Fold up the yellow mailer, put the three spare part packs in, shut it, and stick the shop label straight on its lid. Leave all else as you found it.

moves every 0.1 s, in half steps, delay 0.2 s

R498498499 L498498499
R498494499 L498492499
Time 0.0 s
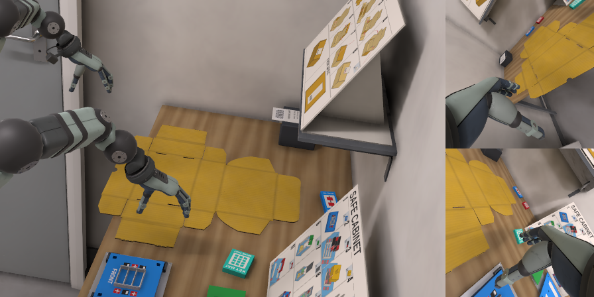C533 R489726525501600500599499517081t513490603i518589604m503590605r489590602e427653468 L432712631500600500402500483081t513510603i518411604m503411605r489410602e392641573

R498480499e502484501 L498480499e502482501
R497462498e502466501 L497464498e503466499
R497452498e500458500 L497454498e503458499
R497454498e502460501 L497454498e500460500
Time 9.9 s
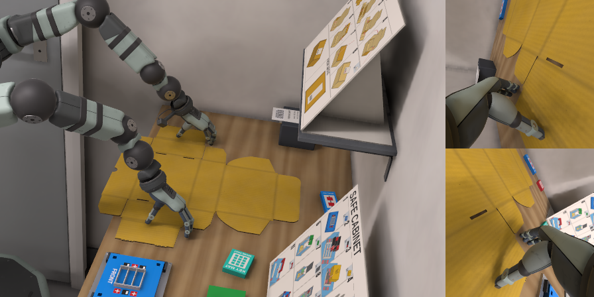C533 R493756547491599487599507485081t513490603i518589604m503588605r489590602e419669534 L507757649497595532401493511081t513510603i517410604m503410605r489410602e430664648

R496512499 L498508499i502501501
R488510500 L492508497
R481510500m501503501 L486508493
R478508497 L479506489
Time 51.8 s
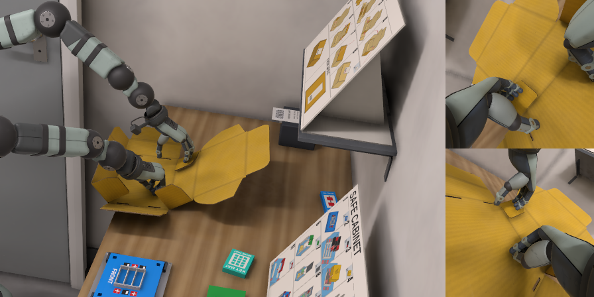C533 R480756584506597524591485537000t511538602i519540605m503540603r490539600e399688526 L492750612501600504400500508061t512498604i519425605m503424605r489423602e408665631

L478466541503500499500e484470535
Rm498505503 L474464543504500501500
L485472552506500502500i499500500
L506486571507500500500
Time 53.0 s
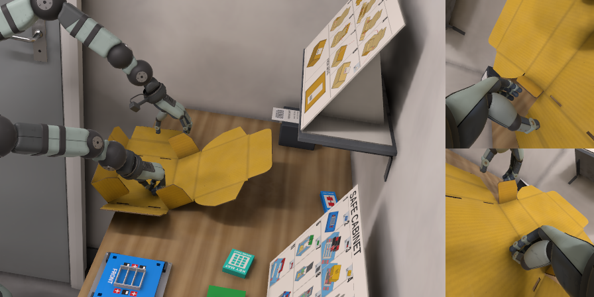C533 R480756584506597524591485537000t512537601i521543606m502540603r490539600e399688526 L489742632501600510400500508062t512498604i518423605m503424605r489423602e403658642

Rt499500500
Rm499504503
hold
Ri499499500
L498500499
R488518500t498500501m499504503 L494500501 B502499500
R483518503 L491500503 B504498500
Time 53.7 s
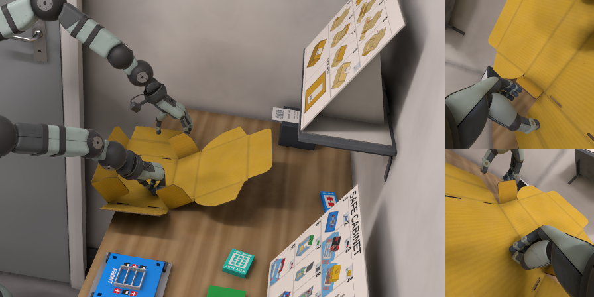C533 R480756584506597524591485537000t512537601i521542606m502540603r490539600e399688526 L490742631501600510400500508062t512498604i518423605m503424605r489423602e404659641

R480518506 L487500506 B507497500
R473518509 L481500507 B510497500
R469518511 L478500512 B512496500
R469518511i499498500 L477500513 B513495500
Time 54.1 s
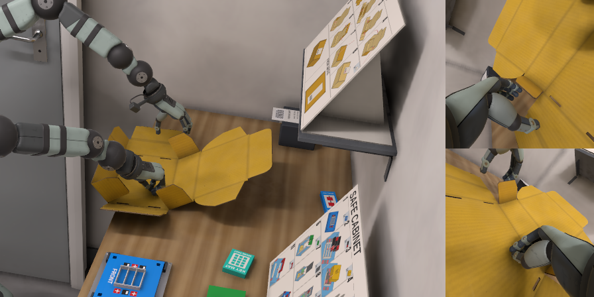C533 R480756584507597524591485537000t512537602i520542606m502541603r490540600e402686524 L489742631501600510400500508062t512498604i518423605m503424605r489423602e405657642

R468518512 L475500512 B513495500
R469518511 L477498509 B512496500
R473518509 L480498508 B510496500
R478518507 L485498509 B508497500
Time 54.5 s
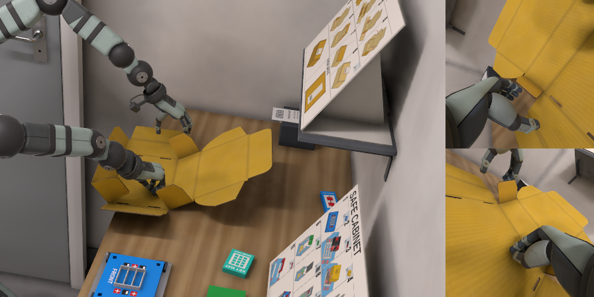C533 R480756584506597524592485537000t511537602i520541605m502540603r490539600e407683520 L490742631501600510400500508062t512498604i518423605m503424605r489423602e407654643

R483518503 L491500503 B505498500
L494498501
hold
L498500499
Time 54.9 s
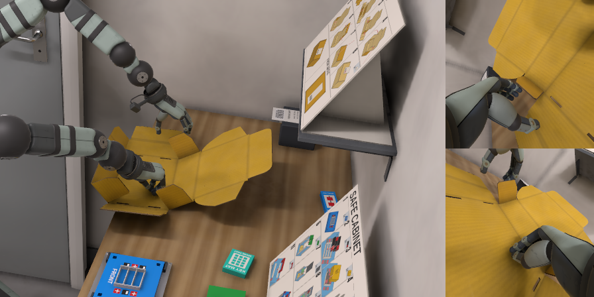C533 R480756584506597524592485537000t511537602i519541605m502540603r490539600e409682518 L490742631501600510400500508062t512498604i518423605m503424605r489423602e408653643

hold
hold
hold
R498478499495486497500i500499500 L494486498496504499500t500498500i500502500m500501500r500501500
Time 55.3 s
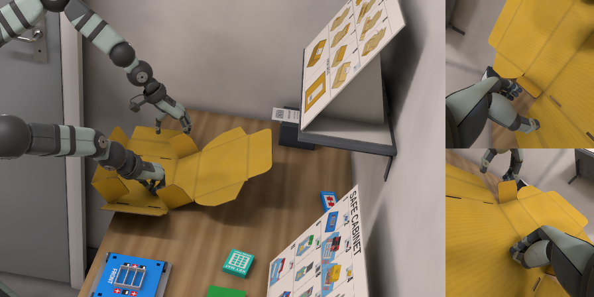C533 R480756584506597524592485537000t511537602i519541605m502540603r490539600e409682518 L490742631501600510400500507062t512498604i518423605m503424605r489423602e408653643

R500454500490470493500t499495500i500503501m499508503r499506502 L489472498491508499500t500494500i500506500m500505500r500504500
R500440500489466491500t499485501i501512502m499515502r499513502 L483466496489510498500
R496442499488466492500t500477501i500522501m499520501r500521500 L479466491488510497500t500494500i500506500m500505500r500504500
R495444497488466492500i500519501m501513500r500518500 L478468486488510497500t500495500i500506500m500505500r500505500
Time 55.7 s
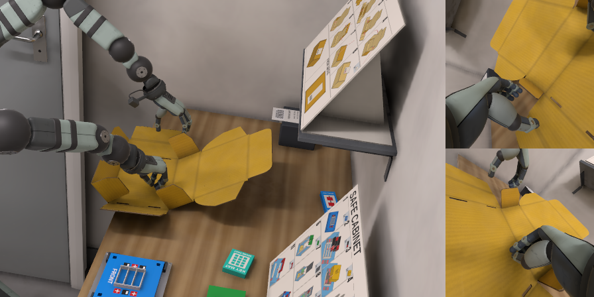C533 R480749584507598519583484553001t510532602i520544606m501548606r489545602e408677518 L488738631502600505401501512054t512494604i518428605m503427605r489426602e404650647

R498446496488466492500t501488500i499514498m501510499r501511499 L480474480489508498500t500495500i500505500m500505500r500505500
R502448494490466493500i499506498m502504499r500505500 L480484475489508498500t500495500i500505500m500505500r500505500
R501448491490466493500t501499501 L481490474489510498500t500496500i500505500m500505500r500505500
R504452483488466492500t501500501i499501500 L483494472489510498500t500496500i500505500m500505500r500505500
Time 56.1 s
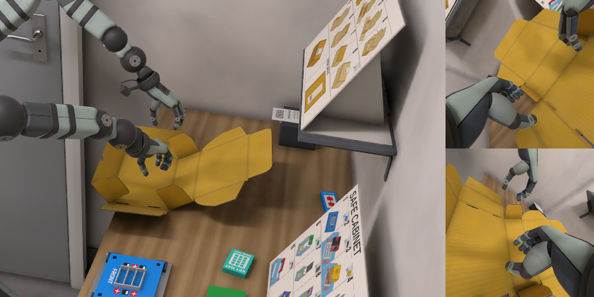C533 R480737583508599512565486574037t511514603i519563606m502563606r490563602e406671519 L484732627504600496402505519043t513488604i517434605m503433605r490431602e400648652

R506458476488466492500 L481500471489510498500t500496500i500505500m500505500r500505500
R510470463488466492500i499500500 L484504470489510498500t500496500i500505500m500505500r500505500
R515482455489466491500t501501500 L486508470489508498500t500496500i500504500m500505500r500505500
R516494451488466492500 L489512469489508498500t500496500i500504500m500505500r500505500
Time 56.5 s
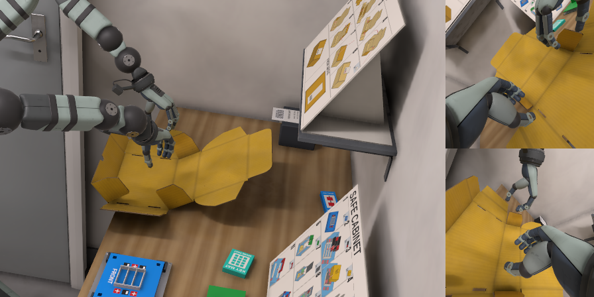C533 R482728578512599505543490590038t511514604i518564606m503564605r489564602e405669520 L481732621505599487404508526032t513484604i517440605m504438605r490437602e398648655

R516500451488466492500 L489514469488510497500t500496500i500504500m500505500r500506500
R516502451488466492500 L490516472488510497500t500496500i500504500m500505500r500506500
R512506456490470493500 L491518473489508498500t500496500i500504500m500505500r500506500
R504520472493480496500 L494530480t500496500i500505500m500505500r500506500
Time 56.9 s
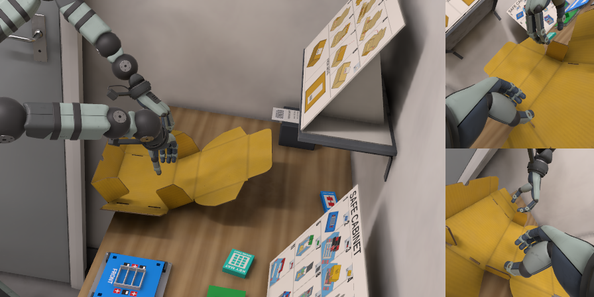C533 R487728568517599500518497598037t512514604i518564606m503564605r489564602e407676521 L479736614506597479406513531023t513480604i517444605m504444605r490444602e399652658

R498536489 L496542488497502501500t500496500i500505500m500505500r500506500
R494542498 L497546491t500496500i500505500m500505500r500506500
R494542498 L496546492t500495500i500505500m500505500r500506500
R495542497 L497546491t500495500i500505500m500506500r500506500
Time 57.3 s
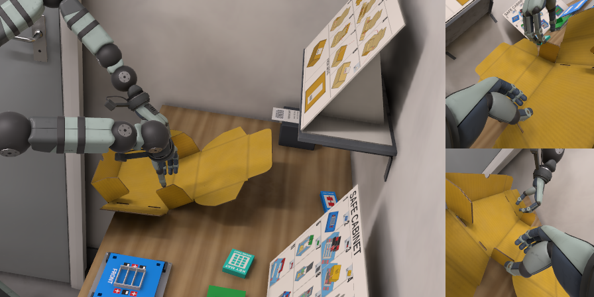C533 R488735564519598499509500600037t512514604i518564606m503564605r489564602e409683522 L478744611505597476407513533013t513475604i517450605m504450606r490451603e404657658

R494540498t500501501i500497500m501498500r500498500 L498546492t500495500i500505500m500506500r500505500
R496530499i500498500m501499500r500497500 L499538494t500495500i500505500m500505500
R494518498t501507499i500495499m500497499 L497528498t500495500i500504500
R494512498t500502500i500499500m500498500 L496524499t500495500
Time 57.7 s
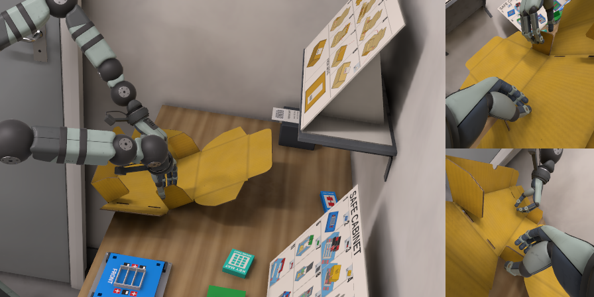C533 R488743564519598499509500600035t512515605i518562606m504563605r489562602e409688522 L479754609505597475407513533001t513470605i517455606m504457606r489457603e408663656

R494510498t501504499i500497499 L496522499t500495500
Rt501509498i500495499m500497499 L494522501502500501500t500493497i500506498m500501499
Rt500500501i500501500m500499500 Lt502482492i499512495m500504498
Rt500498501 Lt503476488i498515493m500506497
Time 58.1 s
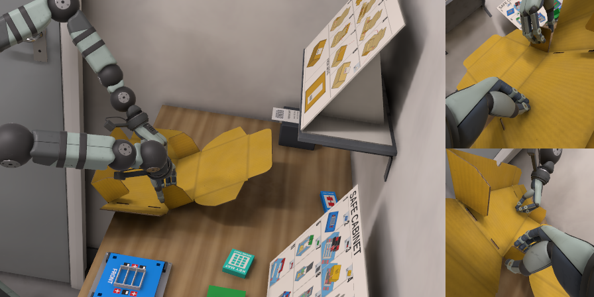C533 R488745564519598499509500600027t513520604i518558605m503561605r489561602e409690522 L479756609507597475407515533000t513466605i518457606m504459605r490458602e409665656

R498502499t499497501i500501501m500500501r500498500 Lt504471484i498518491m501507496
Rt500503500i500496500m500496500r500494500 Lt504473485m501506497
Rt500506500m500495500 Lt504477488i497515493m500505498
Ri500495500m500495500r500494500 Lt503476486i497519491
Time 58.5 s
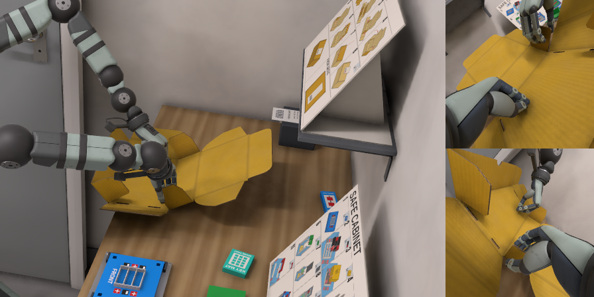C533 R488746564519598499509500600027t513520605i518559605m503560605r489559602e409690523 L479756609507597476407515534000t514461603i518457606m506461603r490460601e409665655

Rt500505500i500495500m500495500r500494500 Lm499505497
Rt500505500m500495500r500494500 Lt504482490i498514493m501503498
Rt500505500i500495500m500495500r500494500 Lt503491496i499506497m501501500
Rt500505500i500495500m500495500r500494500 Lt501493496i500505498m500501500
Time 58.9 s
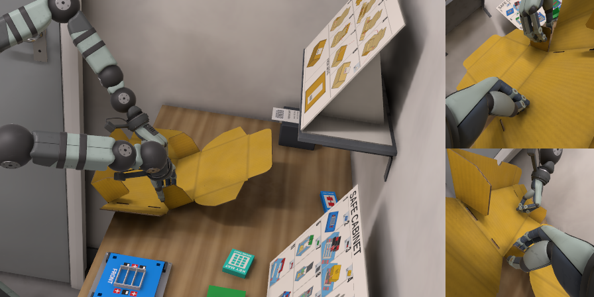C533 R488746564519598499509500600014t513526605i518552605m503553605r489551602e409690523 L479756609507597476407515534000t512459602i518461605m504461603r490460601e409665655

Rt500505500i500495500m500495500r500494500 Lt500497498i500504499m499500501
Rt500505500i500495500m500495500r500494500 Lt499503500i500501500m499498502
Rt500505500i500495500m500495500r500498499 Li499500500
Rt500500499i500495500m500495500
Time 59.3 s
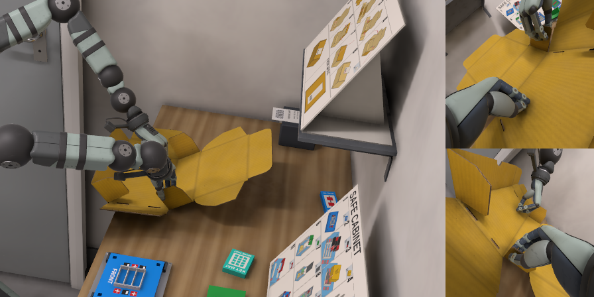C533 R488746564519598499509500600004t513531605i518547605m503547605r489546603e409690523 L479756609507597476407516534000t512461602i520459605m503461603r490460601e409665655

Rt500508497i500497498m500499499r501496499
Rt502520492i499492496m500496497r501496498 Lt500501500i500501500m499497502
Rt504530485i499487492m500494495r501496498
Rt504531484i499486493m501492496r501494497
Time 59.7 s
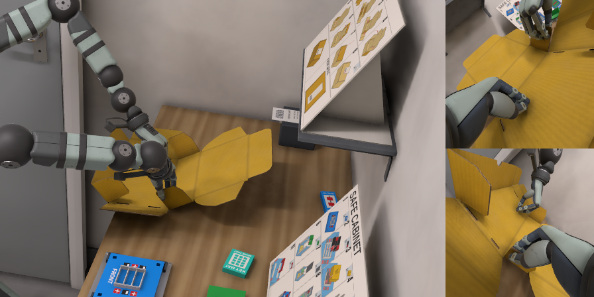C533 R488746564519598499509500600000t513532605i518543605m503545605r489545603e409690523 L479756609507597476407515534000t512462602i519458606m503461603r490460601e409665655

Ri500485492r501494497
Rm501492496 Lt500501500
hold
hold
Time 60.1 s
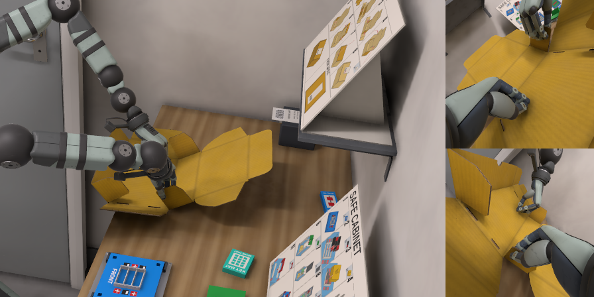C533 R488746564519598499509500600000t512534604i516543604m504545605r489545602e409690523 L479756609507597476407515534000t512462602i520458605m503461603r490460601e409665655

hold
R497498498 Lt500501500
R496498495 Li500500499
R494496494 Li501500500
Li500499500
Li500500501m499496503
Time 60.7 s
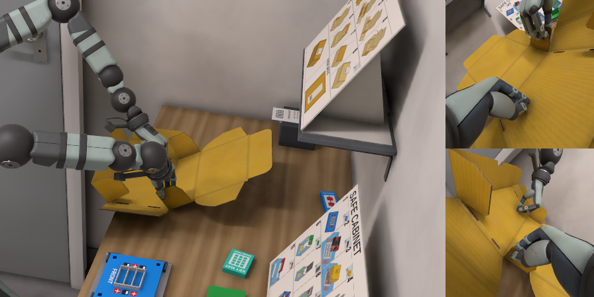C533 R488746564519598499509500600000t512534604i516543604m503545605r489546602e409689522 L479756609507597476407515534000t512462602i520458605m503461603r490460601e409665655

Li499501500
R498498499500502500500
R493500503503508499500
R485504509503516499500
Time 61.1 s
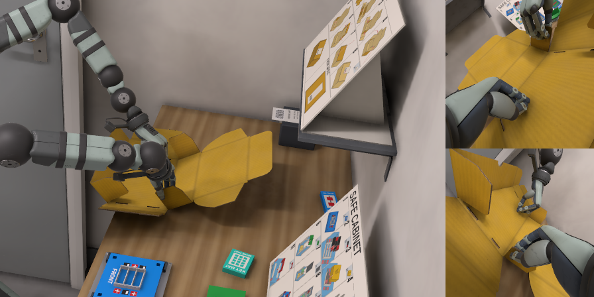C533 R488746564519598499510499600000t512534604i516543604m503545605r489545602e409689522 L479756609507597476407515534000t512463602i520457606m503461603r490460601e409665655

R479508510504520501500
R476512511504522501500
R479516510503522502500
R482520510503524502500t506529485i500486494r501494498
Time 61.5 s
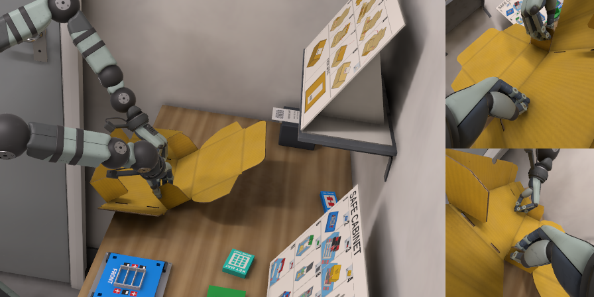C533 R484747567520598499524496597000t511534604i516543604m503545605r489547602e408679517 L479756609507597476407515534000t512463602i520457606m503461603r490460601e409665655

R485524509505526503500e499496487
R485526509505526503500
R487528508505526503500t507529485i498489494r501492497
R493530507505526503500
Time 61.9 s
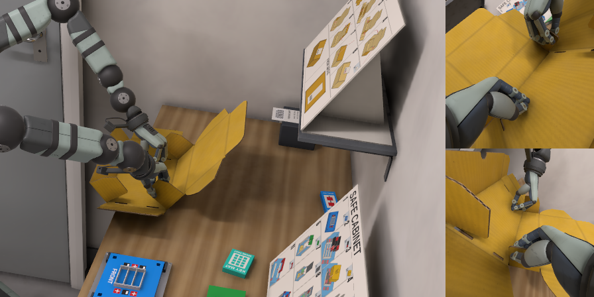C533 R482749569520598499539493592000t511534604i520542605m503545604r489548603e407675515 L479756609507597476407516534000t512463602i520457606m503461603r490460601e410665655

R494532506505526503500
R495532504505524503500 Lm499497502
R497532501502516504500 Li499502499
R499532497
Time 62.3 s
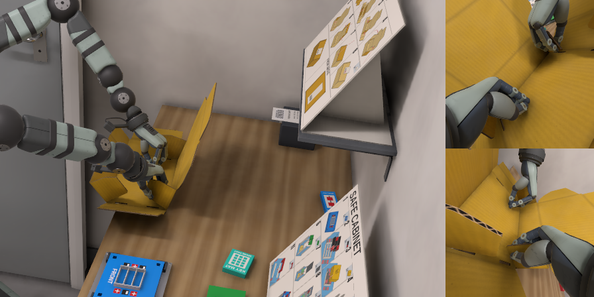C533 R481753571521598500554489583000t512534604i523543605m503545605r489548603e407675515 L479756609507597476407516534000t512463602i520457606m503461603r490460601e410665655

R501530496
R500528493t507527485i493486493m501491496 L493516503i500501500m499497502
R501524491 L491488506t499504501i500498501m499494503r499495501
Ri494484492m500491496 L490452508t499511501i501492502m499489503r500494501
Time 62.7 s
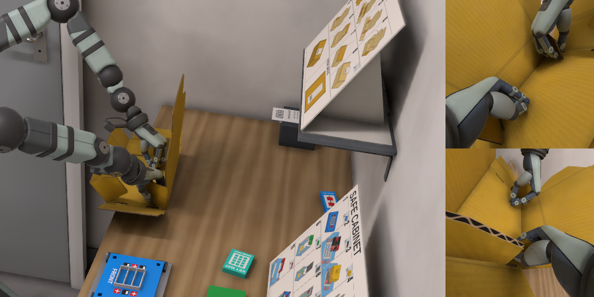C533 R480756572520598499556489582000t513535604i523544605m504545604r489546602e408677516 L479756609507597476407515534000t512463602i519457606m503461604r490459601e410665655

L494422506t500515501i500487501m499488501r500485502e465456517
Rt506525486i498481490 L491416503t500505501i500497500m500497500r500498500e461456515
L478432505504490501500t501501501i499498499m501498500r500497500e462452504
L463452509512480500500t500501501i499497499m500497500r500498499e463448495
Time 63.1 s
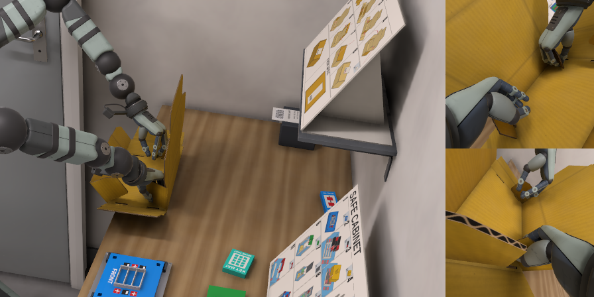C533 R481756572520598499556489582000t513536603i516546605m503545604r489545602e408677516 L477743611506597476407514533013t512475603i520449607m501449606r489448603e403656658

L460462514516476501500t501506500i499492499m501492499r500493499
L464468519516474501500t500509500i499490499m501490499r500492499
L470474528514474500500t500511501i499489500m501489500r500491500
L479478536514474500500t500511501i499489500m501489500r500490500
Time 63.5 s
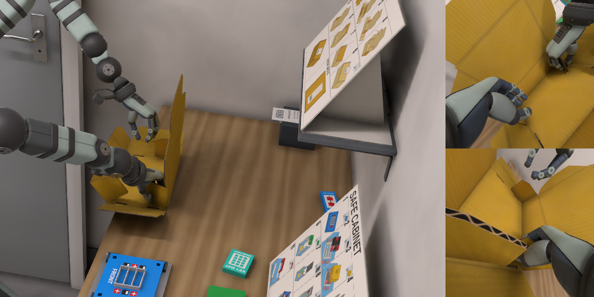C533 R481756572520598500556489582000t513536604i518545605m503545604r489545602e408677516 L469734614509599486402511518021t512478604i519444606m502444605r489445602e394645656

L491486542514474500500t501511501i499489500m501489500r500489501
L504494541514476500500t501511500i500489500m501489500r500488500
L507498526510484499500t501512500i500488500m500488500r500487500
L502500508t500512500i500488500m500488500r500486500
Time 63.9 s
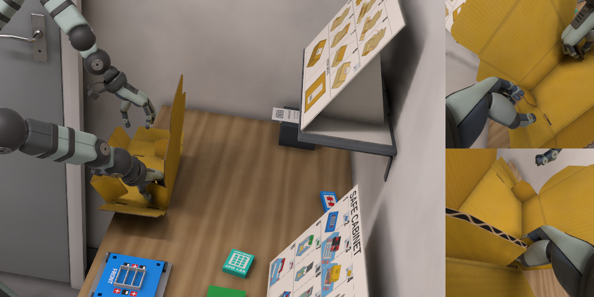C533 R481756572520598499556489582000t513536604i518545605m503545604r489545602e408677516 L467731624511599498401511500047t513490605i518431606m504431605r489432602e391639651

Lt500512500i500488500m500488500r500488500
Rt505525487i498482491 Lt500512499i500491500m500489500r500488500
Lt500509498i500492498m500491499r500490500
hold
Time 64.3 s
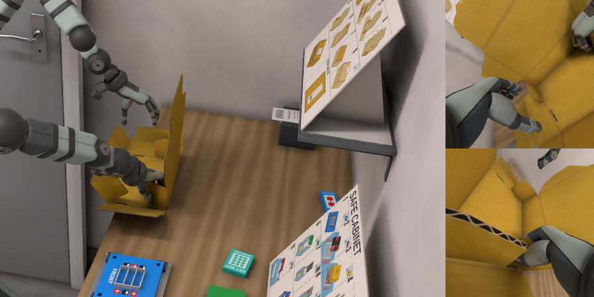C533 R481756572520598499556489582000t513536604i518545605m503545604r489545602e408677516 L467731625511599500401511497080t513507604i518414605m503415606r489415603e391639650

Lm500497500
hold
hold
hold
hold
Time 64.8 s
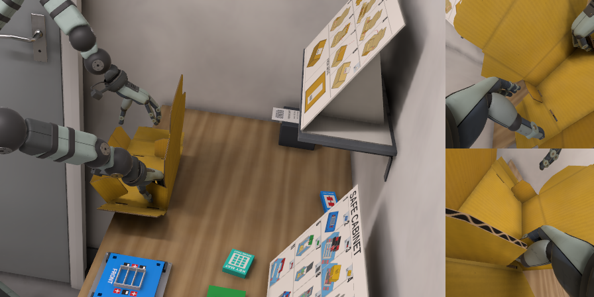C533 R481756572520598500556489582000t513536604i518545605m503545604r489545602e408677516 L467731625511599500401511497081t513510603i518414605m503410606r489410603e391639650

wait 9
Ri498481490m502490495
hold
Le501494484
Rt505524487m499491496 Le500482460
L499500497502500501500e500478445
Le502480439
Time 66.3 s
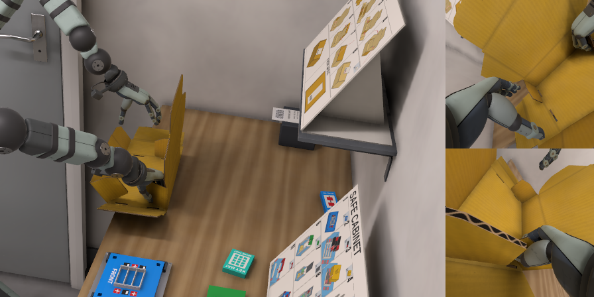C533 R481756572520598499556489582000t514536604i518545605m505545604r489545602e408677516 L467731625511599500401511497081t513510603i518414605m503410606r489410603e391637646

L500500500e501482436
Le502486435
Le503492445
hold
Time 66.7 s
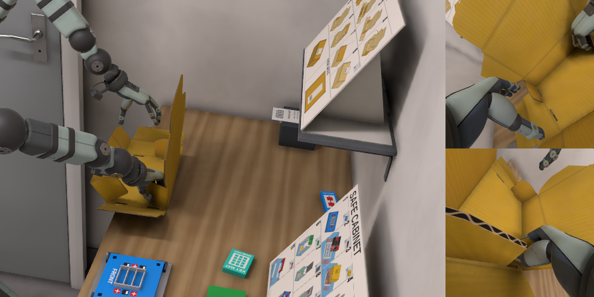C533 R481756572520598499556489582000t513536603i518545605m504545604r489545602e408677516 L467731625511599501401511498081t513510603i518414605m503410606r489410603e391633632

hold
hold
L499500497500498500500
L499498497i500497499
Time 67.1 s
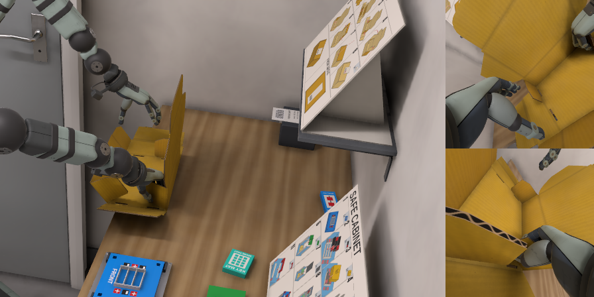C533 R481756572520598499556489582000t513536603i518545605m504545604r489545602e408677516 L467731625511599501401511498081t513510603i518414605m503410606r489410603e391632629

L499498497500500500500t500504499i500492497m500497499r500499499
Lt499511495i500486493m500491494r500494496
Lt500517490i500482490m500484490r500487492
Lt499516488i500483487m500483487r501485490
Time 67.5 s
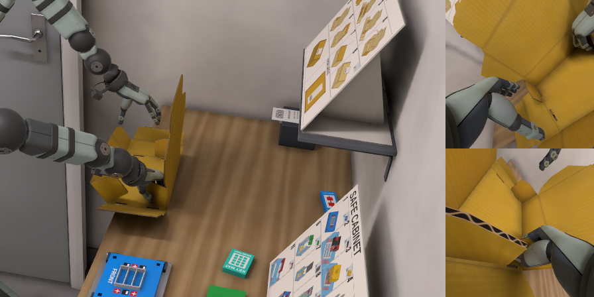C533 R481756572520598499556489582000t513536603i518545605m504545604r489545602e408677516 L467731625511599500401511497081t512517601i518405602m503405603r489407601e391632629

Lm500488491r500485489
Lt499505494i500496495m500493494
Li500497496r500494495
Lt501501499
